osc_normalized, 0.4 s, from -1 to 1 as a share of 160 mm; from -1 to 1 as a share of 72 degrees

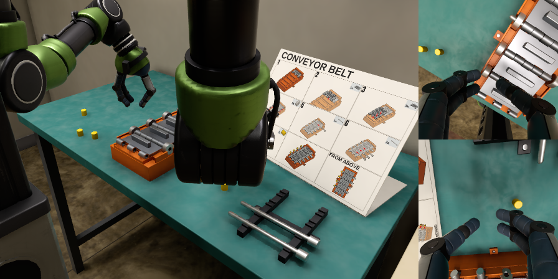R 457 11 934, -2 2 -100, -100 0 2, 23, tips 0 -21 145, 12 19 147, -12 20 147. L 373 321 996, 6 14 -99, 44 -89 -10, 21, tips 0 20 145, 12 -19 146, -12 -19 146. Base. Camera -155 -415 1379, 65 57 -50, 66 -75 0

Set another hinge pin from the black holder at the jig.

[-0.303, -0.613, -0.003, -0.005, 0.017, -0.003, 0.62, 0.000, 0.000, 0.000, 0.000, 0.000, 0.000, 0.000, 0.000, 0.000, 0.000, 0.000, 0.000, 0.000, 0.000, 0.000, 0.66, 0.000, 0.000, 0.000, 0.000, 0.000, 0.000, 0.000, 0.000, 0.000, 0.000, 0.000, 0.000]
